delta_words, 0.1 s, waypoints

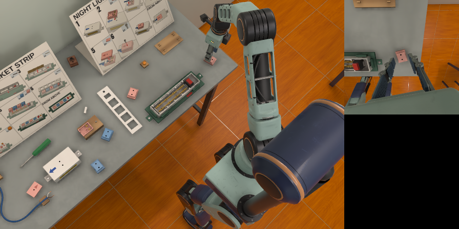R 253 1407 841, 0 100 0, 53 0 85, 46. Base. Camera 1467, 5 93 37, 100 -6 0

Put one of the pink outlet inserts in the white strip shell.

R right 1 down 20 near 1 cw 1 B500500500
